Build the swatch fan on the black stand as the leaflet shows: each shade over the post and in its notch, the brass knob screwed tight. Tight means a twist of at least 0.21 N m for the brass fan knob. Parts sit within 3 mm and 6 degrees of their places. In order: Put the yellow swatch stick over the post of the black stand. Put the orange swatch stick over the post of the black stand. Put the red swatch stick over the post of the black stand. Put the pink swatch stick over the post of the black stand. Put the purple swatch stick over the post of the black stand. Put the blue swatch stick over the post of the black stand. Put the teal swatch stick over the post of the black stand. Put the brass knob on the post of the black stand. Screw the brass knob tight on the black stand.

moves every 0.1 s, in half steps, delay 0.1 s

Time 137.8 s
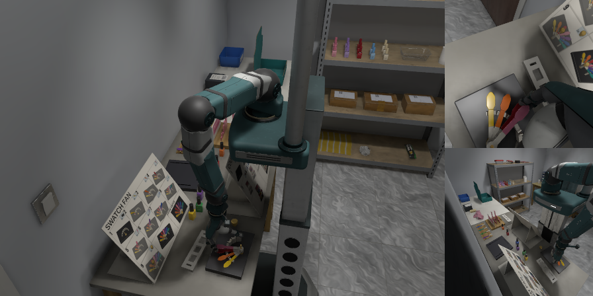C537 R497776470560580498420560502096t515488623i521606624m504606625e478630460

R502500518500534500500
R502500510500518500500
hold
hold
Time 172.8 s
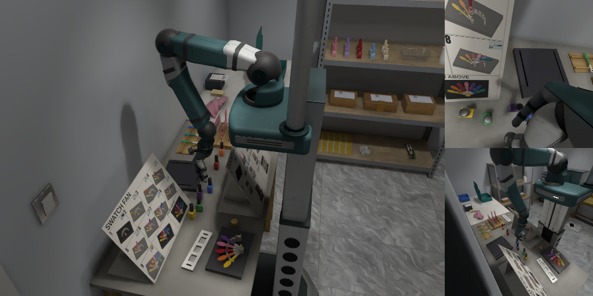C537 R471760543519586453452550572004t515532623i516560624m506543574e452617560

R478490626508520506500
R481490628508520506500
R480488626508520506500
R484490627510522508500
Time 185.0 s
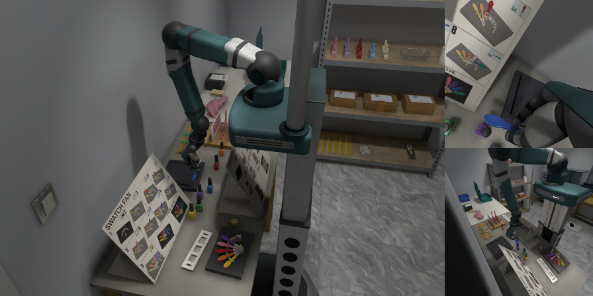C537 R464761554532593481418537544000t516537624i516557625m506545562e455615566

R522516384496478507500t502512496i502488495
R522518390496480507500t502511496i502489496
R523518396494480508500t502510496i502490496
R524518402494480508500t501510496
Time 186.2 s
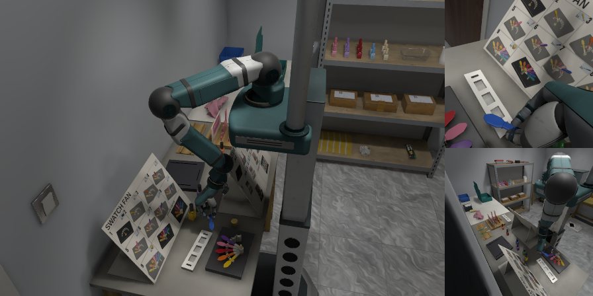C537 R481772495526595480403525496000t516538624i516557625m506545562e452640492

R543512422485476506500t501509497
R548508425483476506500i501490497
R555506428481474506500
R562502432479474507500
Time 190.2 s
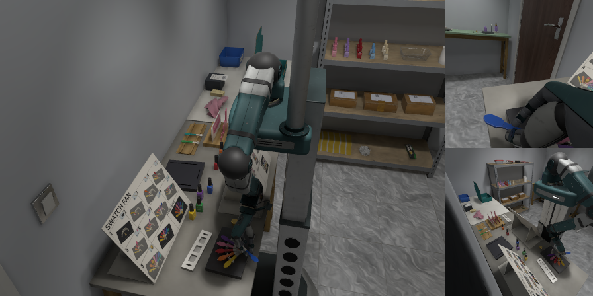C537 R515782462530583453417498444000t516537624i516557625m506545562e503670455

R499504502
Rt501512496i502488495
Ri502489496
R500500500t501511496
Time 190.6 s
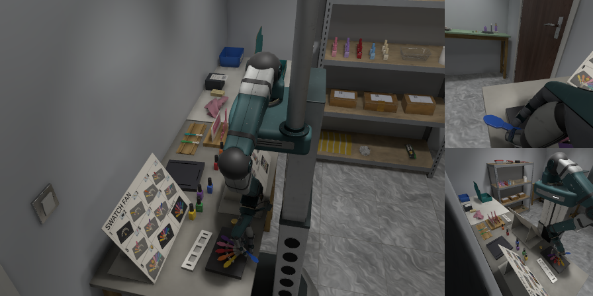C537 R515783463530583453417498444000t515537624i516557625m506545562e504671456

Rt501510497i502490497
Rt500504499i501498500m500499503
Rt500487503i499514503m499498524
Rt499469503i500531502m498521553
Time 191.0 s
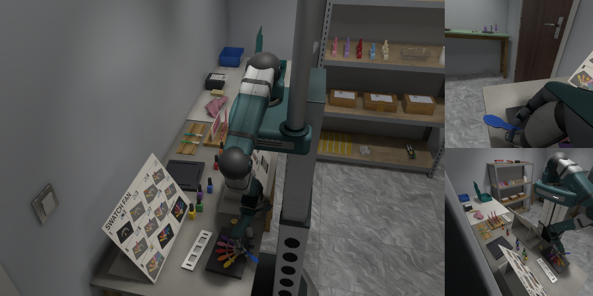C537 R515783462530583453417498444000t515537624i517558626m506544565e504671456

Rt500458500i502537500m498555556
Rt501467497i503527498m499555536
Rt500478496i502515498
Rt500489497i503511497m500517500
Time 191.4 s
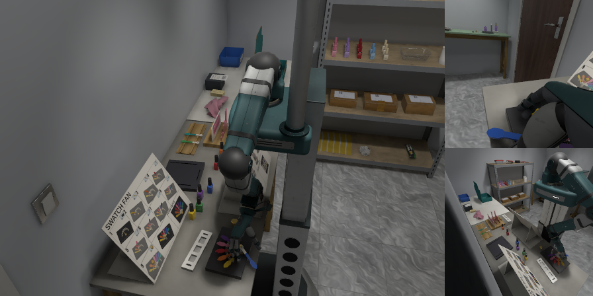C537 R515783462530583453417498444083t516496625i518596627m504592626e504671456

Rm500511500
hold
hold
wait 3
R503492495510488508500
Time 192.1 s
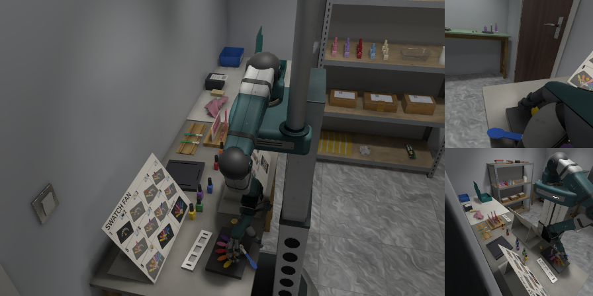C537 R515783462530583453417498444096t515488623i521601626m504606626e504671456

R504486491523474517500
R507486484534460523500
R508490480543450525500
R510494479545442526500
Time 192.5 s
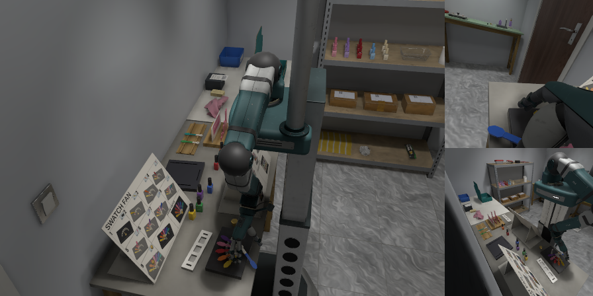C537 R516782461527592471428499430096t515488623i521601626m504606626e504662451

R510496481543440525500
R510496481540438521500
R510496483539436520500
R511498485541434517500
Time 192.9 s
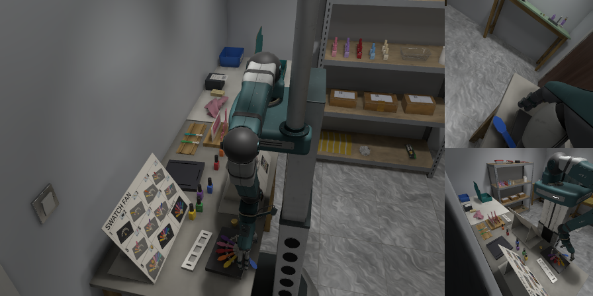C537 R517781459512599511463515408096t515488623i521601626m504606626e508645445

R511500487538432514500
R512502489537432510500
R512504491535432508500
R511506493532436505500
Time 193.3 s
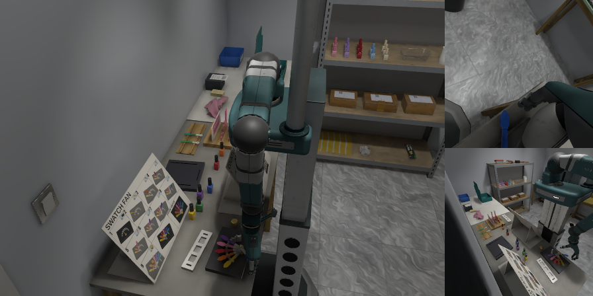C537 R518781457489592539508540409096t515488623i521601626m504606626e514635443

R512512497529442501500
R510522500523454501500
R505530503516466500500
R496524511508482500500
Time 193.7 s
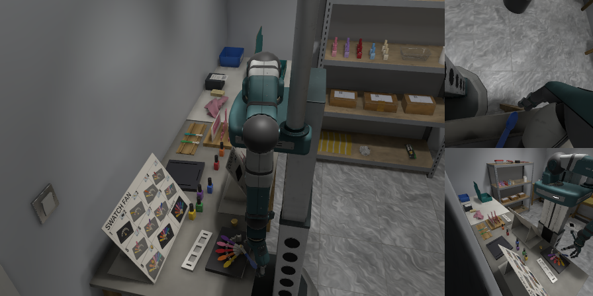C537 R519783457468582548542558430096t515488623i521601626m504606626e520636442

R488510519
R481502525500500500500
R483500523
R489498513
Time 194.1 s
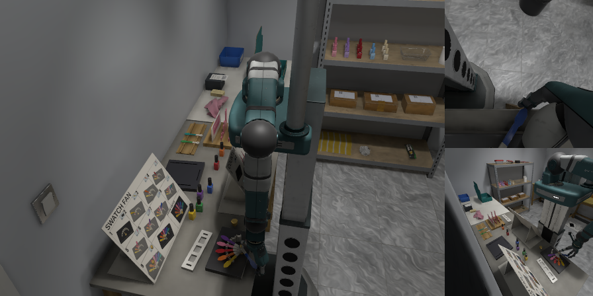C537 R517786461464580548548560436096t515488623i521601626m504606626e518639442

R497492505
R500486500
R502480500
R501474498500504500500
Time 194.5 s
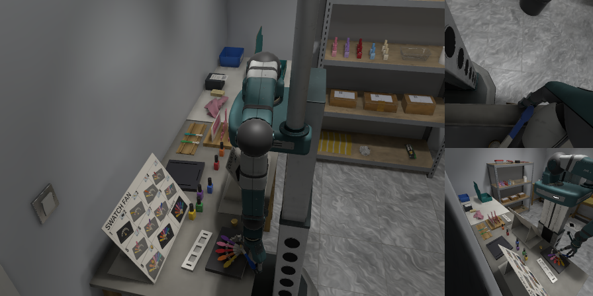C537 R516785462464580548548560436096t515488623i521601626m504606626e516638443

R500468492500510500500
R495474489500524500500m500500499
R487484487502540500500
R474488486502558500500
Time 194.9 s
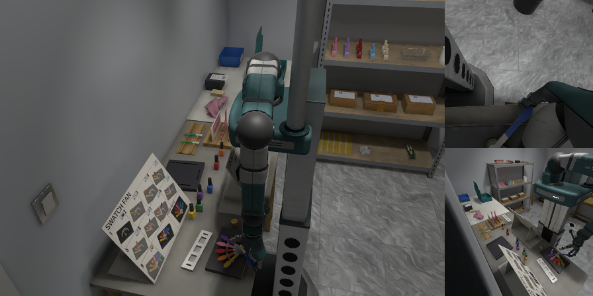C537 R516779461468580551542560432096t515488623i521601626m504606626e516632442

R464486486500572500500
R461484491500578500500
R460484497500578500500
R462488503500578500500
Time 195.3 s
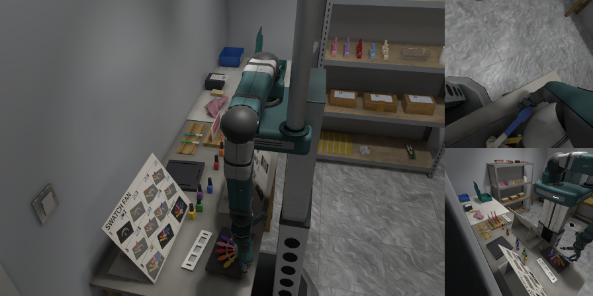C537 R510776458497580560504560420096t515488623i521601626m504607625e505629445

R463492511500578500500
R465496516498578500500
R466498520498578500500
R469500526500578500500
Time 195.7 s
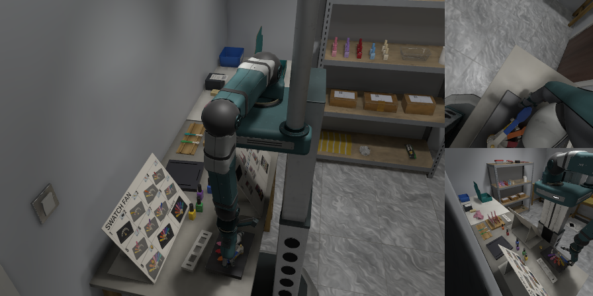C537 R503774460531580551459560431096t515488623i521602626m504607625e493627449

R472500529500578500500
R477502532500578500500
R481502535500578500500
R489500540500578500500
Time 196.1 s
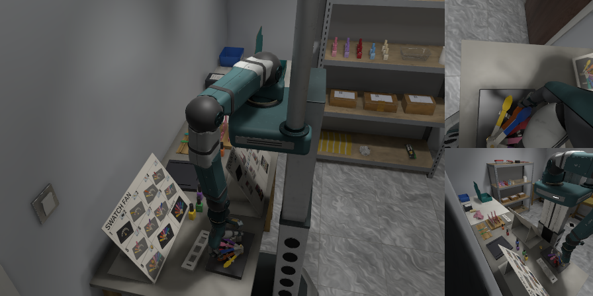C537 R498774465554580525428560466096t515488623i521602626m504607625e483628455

R495500540500580500500
R501500541500580500500
R505500540500580500500
R511500537500578500500
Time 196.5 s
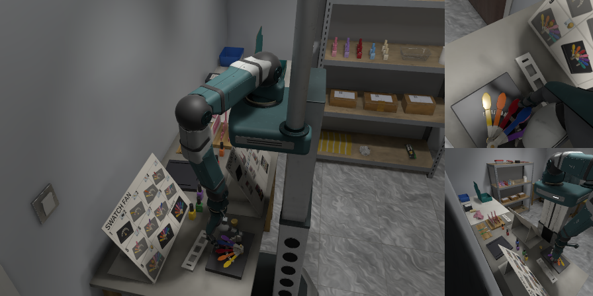C537 R497774472559580491421560512096t515488623i521602625m504607625e476630460

R516500535500578500500
R522500532500572500500
R522500526500564500500
R519500518500550500500
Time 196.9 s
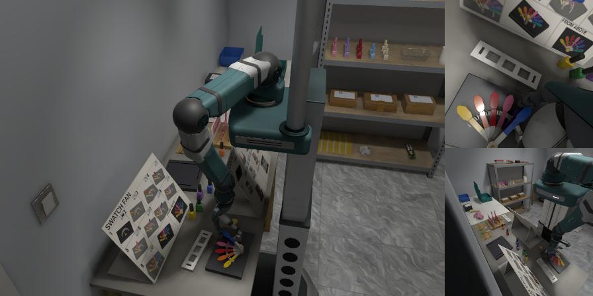C537 R499774478545580460440560553096t515488623i521602625m504607625e474633461

R513500513500536500500
R508500506500520500500
hold
hold
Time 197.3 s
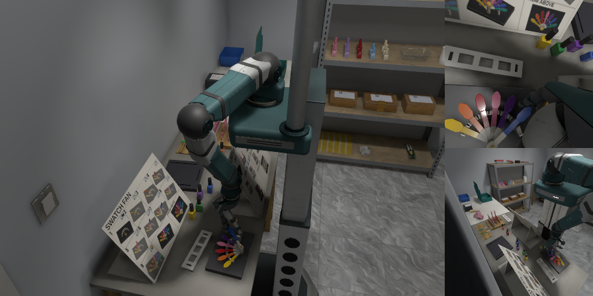C537 R502774481532580449458560568096t515488623i521602625m504607625e477636459

hold
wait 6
R498502500500498500500
R496506501500496500500
R499512502500496500500
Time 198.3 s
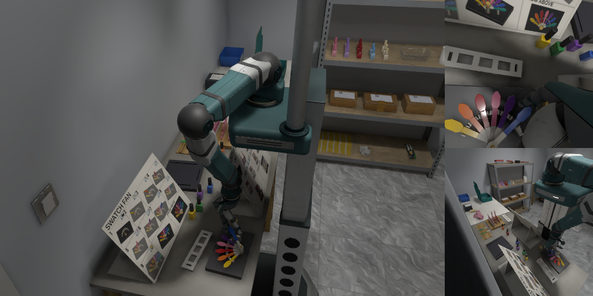C537 R502775481532580449457560567096t515488623i521602625m504607625e477636460

R499516502
R499516502
R497516505
R496510507
